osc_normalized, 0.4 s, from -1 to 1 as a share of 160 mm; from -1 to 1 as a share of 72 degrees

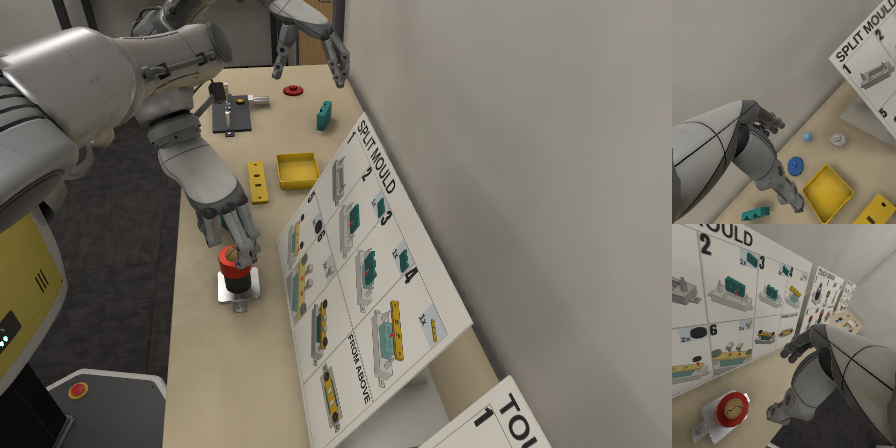R 427 85 167, 0 -1 -100, 72 -69 1, 78, tips 11 4 134, 26 98 136, 6 99 135, -11 43 71. L 493 460 245, 0 0 -100, -100 0 0, 104, tips 9 10 133, 25 -112 135, 7 -113 135, -11 -113 131. Camera 602 -385 625, -4 75 -66, 100 8 4

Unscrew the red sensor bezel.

[-0.091, 0.260, -0.129, -0.001, -0.002, -0.167, -0.52, 0.000, 0.000, 0.000, 0.000, 0.000, 0.000, 0.000, 0.000, 0.000, 0.000, 0.000, 0.000, -0.002, 0.001, -0.001, 0.000, 0.000, 0.000, -1.00, 0.000, 0.000, 0.000, 0.000, 0.000, 0.000, 0.000, 0.000, 0.000, 0.000, 0.000, 0.000]
